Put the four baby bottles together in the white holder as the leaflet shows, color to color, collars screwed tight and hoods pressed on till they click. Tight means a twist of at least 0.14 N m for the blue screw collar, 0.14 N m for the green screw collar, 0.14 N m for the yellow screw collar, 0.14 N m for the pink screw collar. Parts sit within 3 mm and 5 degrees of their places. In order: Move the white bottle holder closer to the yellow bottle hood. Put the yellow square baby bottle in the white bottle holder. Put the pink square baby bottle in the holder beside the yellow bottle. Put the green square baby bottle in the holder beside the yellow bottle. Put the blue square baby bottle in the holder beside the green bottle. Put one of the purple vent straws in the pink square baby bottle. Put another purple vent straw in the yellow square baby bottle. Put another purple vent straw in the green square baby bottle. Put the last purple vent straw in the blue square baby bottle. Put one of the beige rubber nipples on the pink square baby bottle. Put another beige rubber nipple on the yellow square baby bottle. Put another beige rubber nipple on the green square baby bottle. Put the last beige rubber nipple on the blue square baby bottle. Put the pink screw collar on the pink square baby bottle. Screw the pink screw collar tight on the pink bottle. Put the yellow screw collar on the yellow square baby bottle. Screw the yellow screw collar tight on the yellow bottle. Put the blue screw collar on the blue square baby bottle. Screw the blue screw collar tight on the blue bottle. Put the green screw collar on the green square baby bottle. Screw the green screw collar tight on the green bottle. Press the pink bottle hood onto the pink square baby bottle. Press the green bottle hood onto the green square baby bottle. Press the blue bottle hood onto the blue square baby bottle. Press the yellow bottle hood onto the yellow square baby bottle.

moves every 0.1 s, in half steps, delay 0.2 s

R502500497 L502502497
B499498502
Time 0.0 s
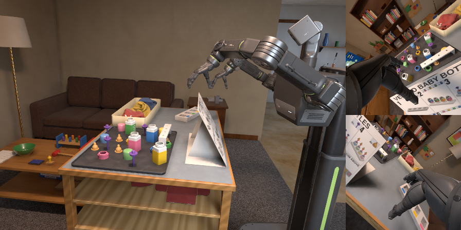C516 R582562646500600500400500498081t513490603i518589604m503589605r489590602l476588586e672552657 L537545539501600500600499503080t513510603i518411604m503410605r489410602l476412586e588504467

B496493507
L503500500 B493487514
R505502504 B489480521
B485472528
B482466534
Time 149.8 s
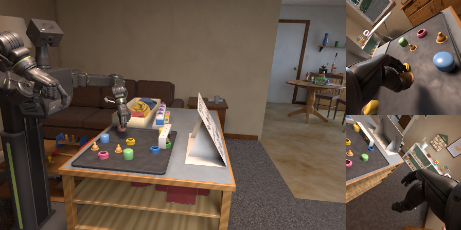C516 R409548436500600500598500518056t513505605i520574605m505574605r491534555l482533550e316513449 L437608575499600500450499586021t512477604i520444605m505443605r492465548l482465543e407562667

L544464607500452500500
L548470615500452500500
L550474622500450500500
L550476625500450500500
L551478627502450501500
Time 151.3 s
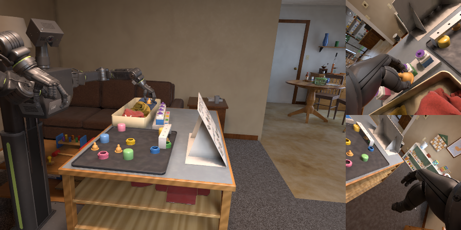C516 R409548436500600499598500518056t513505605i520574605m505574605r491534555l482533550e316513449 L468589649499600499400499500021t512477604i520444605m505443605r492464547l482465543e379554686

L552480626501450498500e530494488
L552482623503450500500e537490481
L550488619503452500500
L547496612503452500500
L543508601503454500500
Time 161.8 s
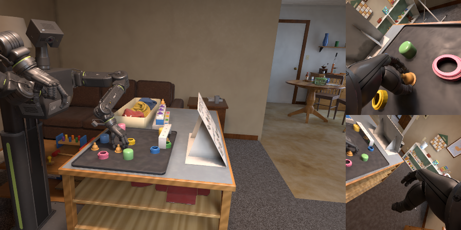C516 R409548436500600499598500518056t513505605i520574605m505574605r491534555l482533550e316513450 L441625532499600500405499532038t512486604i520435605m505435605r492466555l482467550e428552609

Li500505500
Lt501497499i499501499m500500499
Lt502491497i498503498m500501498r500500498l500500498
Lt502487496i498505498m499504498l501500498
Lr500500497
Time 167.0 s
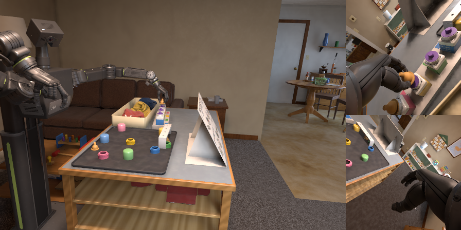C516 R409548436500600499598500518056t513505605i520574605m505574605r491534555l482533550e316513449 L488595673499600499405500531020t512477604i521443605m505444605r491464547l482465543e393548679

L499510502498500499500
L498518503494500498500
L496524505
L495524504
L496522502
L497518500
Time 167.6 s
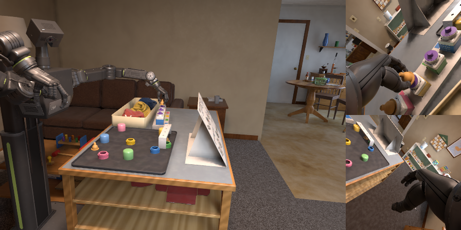C516 R409548436500600499598500518056t513505605i520574605m505574605r491534555l482533550e316513449 L488598674500600497405501531020t512477604i521443605m505444605r491464547l482465543e393549679

L498512499
L498508499t502492498
hold
hold
hold
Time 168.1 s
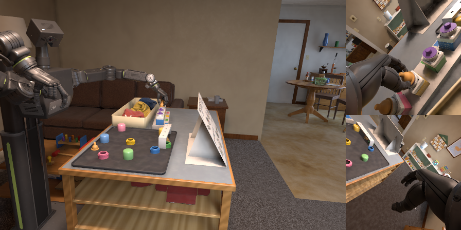C516 R409548436500600499598500518056t513505605i520574605m505574605r491534555l482533550e316513449 L488601674500600497405501531020t512477604i521443605m505444605r491464547l482465543e393550679

Lt501494499i499505499m500502500
Lt500498500i500502500m500501500
Lt500501500i500499500m500499500
Lt500501500
Lt500502500i500498500m500498500
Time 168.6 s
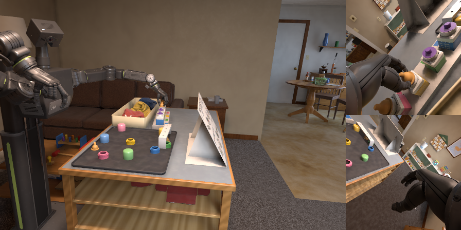C516 R409548436500600499598500518056t513505605i520574605m505574605r491534555l482533550e316513449 L488601674500600497405501531022t512478604i521443606m505444605r491464547l482465543e393550679

Lt500502500i500497500m500497500
Lt500505500i500494500m500494500r500501501l500501501
Lt501508500i500493500m500492500r500501504l500500502
Li499494500r500501503l500501503
Lr500502503
Lr500502503l501502503
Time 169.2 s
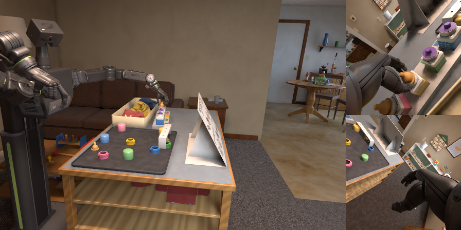C516 R409548436500600499598500518056t513505605i520574605m505574605r491534555l482533550e316513449 L488601674500600497405501531037t512485604i521435605m505436605r492465550l482465544e393550679

Lm500499500l501501503
Lr500500502l501501502
Ll500500501
L498498499r500500501l500500501
L497482498r500500501l500500501e496484499
L491466488500502500500l500500501
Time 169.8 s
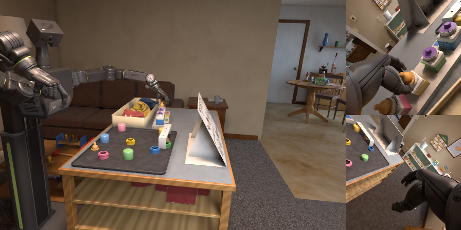C516 R409548436500600499598500518056t513505605i520574605m505574605r491534555l482533550e316513449 L488601674500600497405501531042t513488604i520433605m505433605r492467554l482467549e393550679

L478454463500508500500r500499501
L460456434500516500500
L444470406501522498500
L434486389500528500500
L429502379500530500500
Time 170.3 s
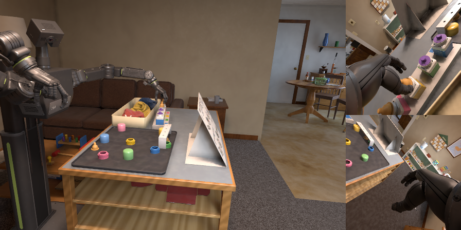C516 R409548436500600499598500518056t513505605i520574605m505574605r491534555l482533550e316513449 L483593665500600497407501538042t513488604i520433605m505433605r492466555l482467550e388547682

L427510375500530500500
L427516375500530500500e481498508
L425516374499530502500
L424516376499530502500
L424516376499532502500
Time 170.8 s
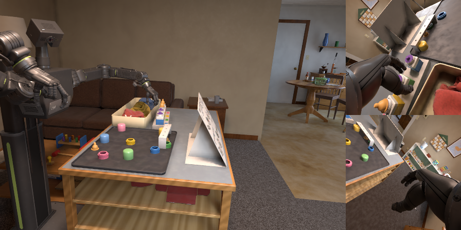C516 R409548436500600499598500518056t513505605i520574605m505574605r491534555l482533550e316513449 L470594642501600499416501554042t513488604i520433605m505433605r492466555l482467550e383548685

L426516377499532502500
L427516375499530502500
L428516374499530502500
L426516373499530502500e545482474
L425516374500530500500e550474468
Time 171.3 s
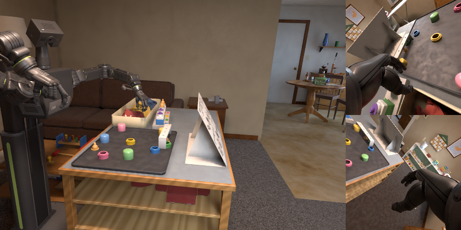C516 R409548436500600499598500518056t513505605i520574605m505574605r491534555l482533550e316513449 L454597614500600499431501572042t513488604i520433605m505433605r492466555l482467550e385547683

L422514375500530500500
L424516376500530500500
L424516376499530502500
L424518376499530502500
L422518375499530502500
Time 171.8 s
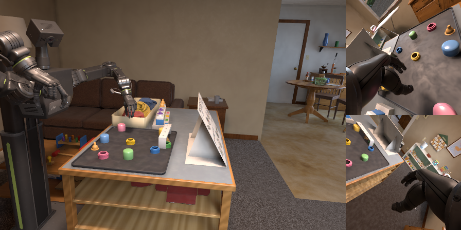C516 R409548436500600499598500518056t513505605i520574605m505574605r491534555l482533550e316513449 L441600590500600500446500584042t513488604i520433605m505433605r492466555l482467550e395543677

L422518375499532502500e581482411
L424516376498532499500
L425516374498530499500
L425516374499530502500
L427516378499530502500e562502374
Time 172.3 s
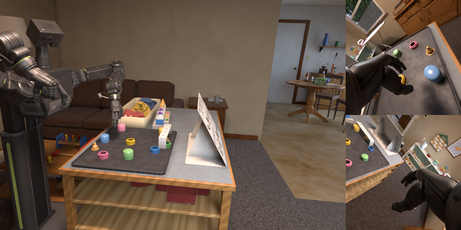C516 R409548436500600499598500518056t513505605i520574605m505574605r491534555l482533550e316513449 L426603564500600501466499594042t513488604i520433605m505433605r492466555l482467550e411540661

L430518385499528502500e551504375
L439522400498524499500e539512387
L448528420498520499500e528516405
L465530448
L481530473497506500500
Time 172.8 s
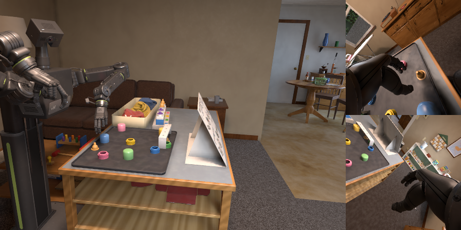C516 R409548436500600499598500518056t513505605i520574605m505574605r491534555l482533550e316513449 L412607541500600502485498599042t513488604i520433605m505433605r492466555l482467550e424541636

L492522491
L497514498
hold
hold
hold
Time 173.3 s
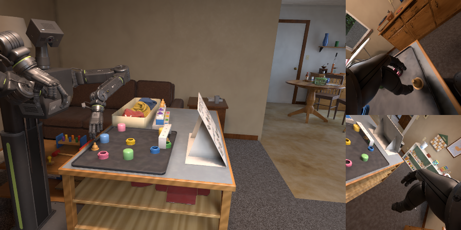C516 R409548436500600499598500518056t513505605i520574605m505574605r491534555l482533550e316513449 L409611535500600501489499599042t513488604i520433605m505433605r492466555l482467550e426545627

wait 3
L498502503
L499502504
hold
L499502504
hold
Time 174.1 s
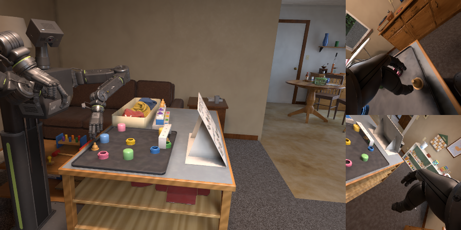C516 R409548436500600499598500518056t513505605i520574605m505574605r491534555l482533550e316513449 L409611535500600501489499599042t513488604i520433605m505433605r492466555l482467550e426545627

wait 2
L499516502
L499532502
L499544502
L499550502
L499552502
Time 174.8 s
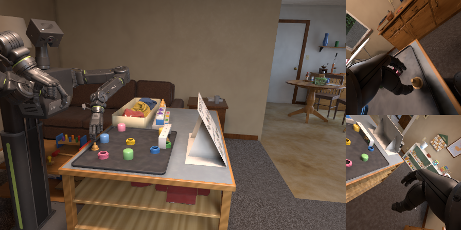C516 R409548436500600499598500518056t513505605i520574605m505574605r491534555l482533550e316513449 L409613536500600501489499599042t513488604i520433605m505433605r492466555l482467550e426547628

L498552503
L498544503
L499534502t500497500i500503500m500503500
L497522500t500492500i500509500m500508500
Lt500488500i500512500m500512500
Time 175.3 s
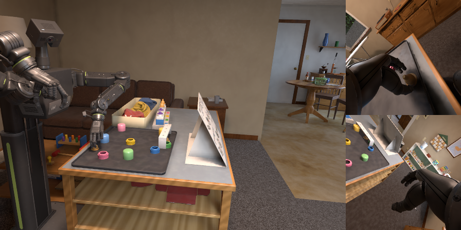C516 R409548436500600499598500518056t513505605i520574605m505574605r491534555l482533550e316513449 L409624536500600501489499599042t513488604i520433605m505433605r492466555l482467550e427556627

Lt500489500i500513500m500512500
L499502502t500491500i500506500m500505500
Lt500498499i500502499m500501499
Lt501492497i499504498m500502498r500500499l500500499
Lt502486495i499507497m500506497r500500497l501500498
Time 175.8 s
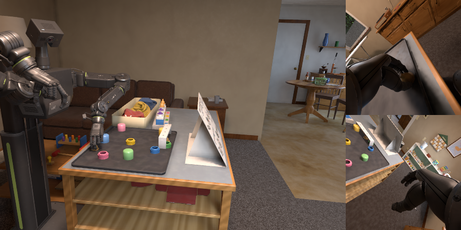C516 R409548436500600499598500518056t513505605i520574605m505574605r491534555l482533550e316513449 L409626535500600501489499599022t512479605i520445606m505444606r492466555l482467550e427557627

Lt502485496i499508498
Lm500507498r500500498l501499498
Li498509498r500500498l501500498
L499492504r500500498l500500498
L501474506m500506498r500500498l500500498
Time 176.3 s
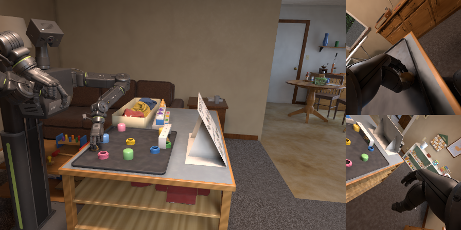C516 R409548436500600499598500518056t513505605i520574605m505574605r491534555l482533550e316513449 L409626535500600501489499599020t513478604i520444606m505445605r492466552l483467547e427557627

L509452517e497444518
L520434536500498500500r500500498l500500498
L539430561500492500500
L552436583499486502500
L566450601500482500500r500499499l500499499
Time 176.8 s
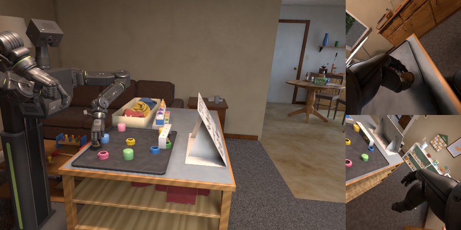C516 R409548436500600500598500518056t513505605i520574605m505574605r491534555l482533550e316513449 L412618539500600501488499599020t513478604i520445606m505445605r492466549l482467544e426548633

L571460611500482500500
L576470614502482501500e441462606
L578474615502482501500
L578478615500482500500r500499499l500499499
L578478615500482500500
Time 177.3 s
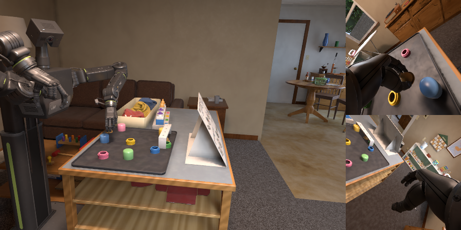C516 R409548436500600500598500518056t513505605i520574605m505574605r491534555l482533550e316513449 L424608557500600500477500597020t513478604i520445606m505445605r492466548l482466543e418541651

L578480615500482500500
L576480617502482501500
L576480617502484501500e444508556
L576478617503484500500
L576478617501482498500
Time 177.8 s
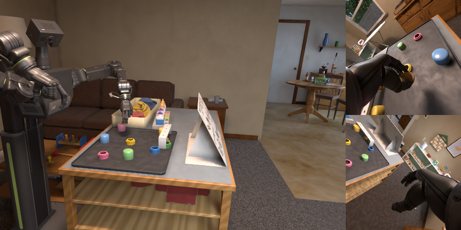C516 R409548436500600500598500518056t513505605i520574605m505574605r491534555l482533550e316513449 L442603583499600500464500593020t513478604i520445606m505445605r492465547l482465542e402542671

L578478618501482498500
L577478620500482500500
L575480619502482501500
L575480616502482501500e490498507
L576480614501482498500
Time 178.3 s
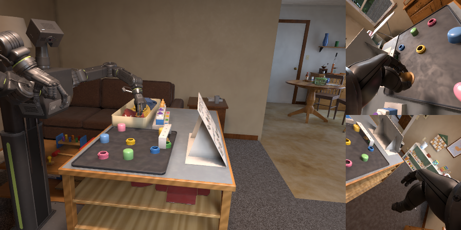C516 R409548436500600499598500518056t513505605i520574605m505574605r491534555l482533550e316513449 L457598605500600500454500589020t513478604i520445606m505445605r492465547l482465542e395544677

L576480614501482498500
L575478616501482498500
L573480615503482500500
L573482612503482500500
L566494601503484500500
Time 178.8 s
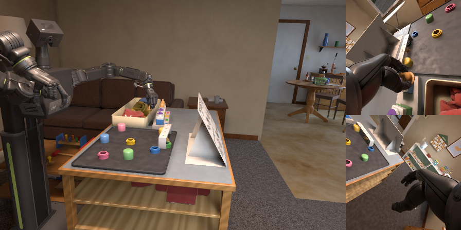C516 R409548436500600499598500518056t513505605i520574605m505574605r491534555l482533550e316513449 L474593631499600499442500581020t513478604i520445606m505445605r492465547l482465542e394545678

L555506586501486498500e534500476
L541518562501490498500
L523524536
L509522517
L504516505
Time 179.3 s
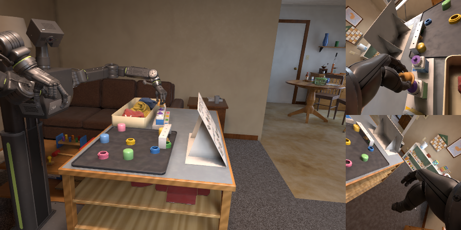C516 R409548436500600499598500518056t513505605i520574605m505574605r491534555l482533550e316513449 L486593648499600499435500576020t513478604i520445606m505445605r492465547l482465542e399546674

hold
hold
hold
L497502500
hold
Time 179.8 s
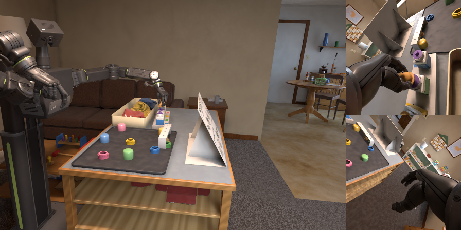C516 R409548436500600499598500518056t513505605i520574605m505574605r491534555l482533550e316513449 L488595650499600500434500575020t513478604i520445606m505445605r492465547l482465542e401547673

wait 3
L498500499
hold
hold
L497510500497500500500
L497518500494500501500
L496524502t500486496r499499499
L497524500
L497522500
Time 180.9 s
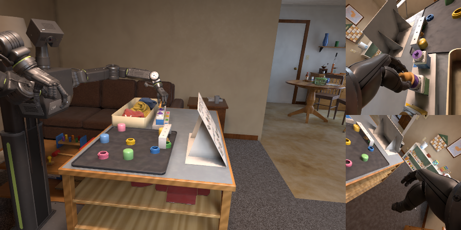C516 R409548436500600499598500518056t513505605i520574605m505574605r491534555l482533550e316513449 L487597650499600499434500575020t513478604i520445606m505445605r492465547l482465542e401548673

L498516499
L498512499
hold
hold
hold
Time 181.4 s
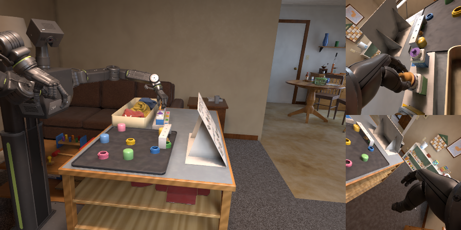C516 R409548436500600499598500518056t513505605i520574605m505574605r491534555l482533550e316513449 L487601650499600498434501575020t512478604i520445606m505445605r491464547l482465542e401549673

hold
Lt501493499i500504499m500503499
Lt501500500i500501500m500501500
Lt500501500i500499500m500499500
Lt500501500i499498500m500498500
Lt500501500i500497500m500497500
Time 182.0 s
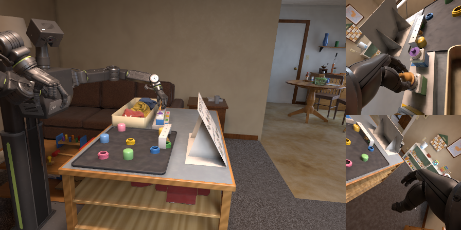C516 R409548436500600499598500518056t513505605i520574605m505574605r491534555l482533550e316513449 L487601650499600498434501575022t512479604i520445606m505445605r491464547l482465542e401550673

Lt500502500i500497500m500497500
Lt500508500i500491500m500492500r500501503l501502502
Lm500492500l500502505
Lt500505500r500502506l500501503
Lm500497500r500501503l500499504
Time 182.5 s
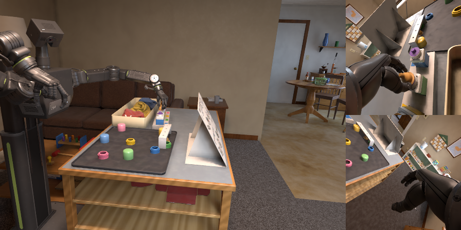C516 R409548436500600499598500518056t513505605i520574605m505574605r491534555l482533550e316513449 L487601650499600498434501575031t512483604i520439606m505440605r491464547l482465543e401550673

Ll501500503
Lr500500502l501501503
hold
Ll500500501
L499492502r500500502
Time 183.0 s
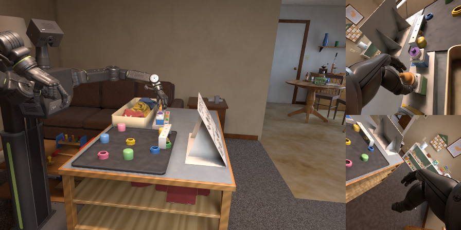C516 R409548436500600499598500518056t513505605i520574605m505574605r491534555l482533550e316513449 L487601650499600498434501575042t512488604i520434606m505433605r491466554l482467549e401550673

L499476502
L499454492
L501434473500498500500
L504432442502492501500e506460489
L505448408500484503500e509460485
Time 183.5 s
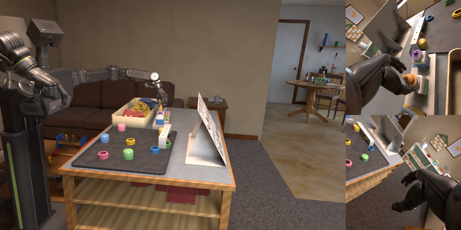C516 R409548436500600499598500518056t513505605i520574605m505574605r491534555l482533550e316513449 L488595649499600498434501575042t512488604i520434606m505433605r491466555l482467550e401547673

L508470385500476503500e518458476
L509490371502472501500
L509502368502472501500
L508510365502474501500
L507514366502474501500e546464437
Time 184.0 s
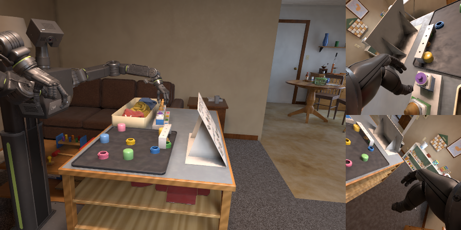C516 R409548436500600499598500518056t513505605i520574605m505574605r491534555l482533550e316513449 L490588626497600499423499564042t512488604i520434606m505433605r491466555l482467550e404539668

L509518368502474501500e549464427
L509518368502474501500e548460415
L510518366502476501500e550474409
L508518365502476501500e549484404
L508518365500474500500
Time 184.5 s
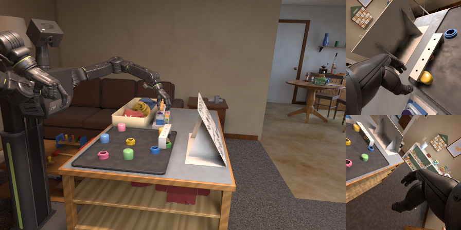C516 R409548436500600499598500518056t513505605i520574605m505574605r491534555l482533550e316513449 L492591599496600500412496548042t512488604i520434606m505433605r491466555l482467550e414533653

L509518368500474500500
L509516368500474500500
L508518372502474501500e531500375
L508518378502476501500
L507522392500478500500
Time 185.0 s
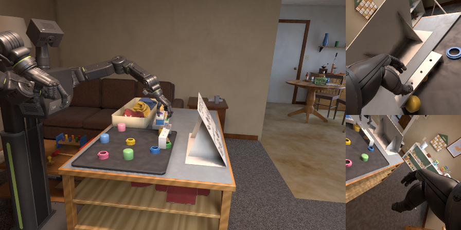C516 R409548436500600499598500518056t513505605i520574605m505574605r491534555l482533550e316513449 L494594573495600500406495533042t512488604i520434606m505433605r491466555l482467550e422532636

L506528411500482500500e516540411
L505530438e512544439
L503530467500492500500e508542466
L501524488e505530486
L498516499e502516497
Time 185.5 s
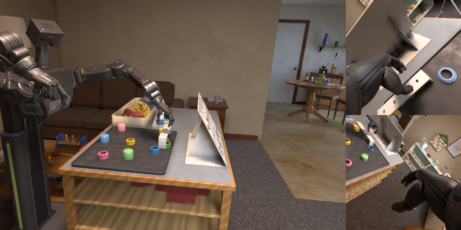C516 R409548436500600499598500518056t513505605i520574605m505574605r491534555l482533550e316513449 L496600553493600501402493520042t512488604i520434606m505433605r491466555l482467550e426538613

L498510503
hold
hold
hold
hold
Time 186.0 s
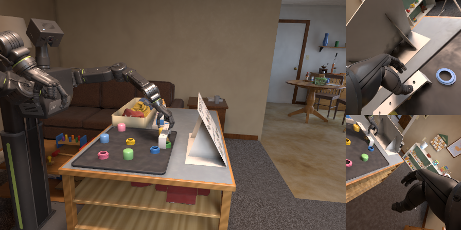C516 R409548436500600499598500518056t513505605i520574605m505574605r491534555l482533550e316513449 L496602553493600500402494519042t512488604i520434606m505433605r491466555l482467550e427541613

hold
hold
L498500503
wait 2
Lt500501500i500499500
Lt500505501i500493501m500496501r500501504l501501501
Lt500513501i499486501m500489501r500499521l501503511
Lt500519499i498481498m499482500r498477542l499492532
Lt501517498i498486497m498482499r497448540l494465539
Li499492498r497450523l493447524
Lr500470504
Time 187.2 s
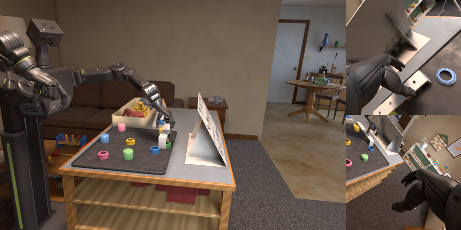C516 R409548436500600499598500518056t513505605i520574605m505574605r491534555l482533550e316513449 L496602553494600500402494519073t512504605i518416606m505419606r490456591l483466574e427540613

Lr501487498l499479495
Lr501493499l501492496
L498508503l500494497
L496520505500500497500
L496534505
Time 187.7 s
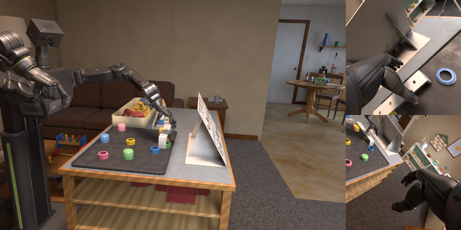C516 R409548436500600499598500518056t513505605i520574605m505574605r491534555l482533550e316513449 L496602553494600500402494519080t513511603i518411604m503411605r489411602l476416588e427540613

L496546505
L498554503e505536496
L496560502e505542496
L496558502
L498560503
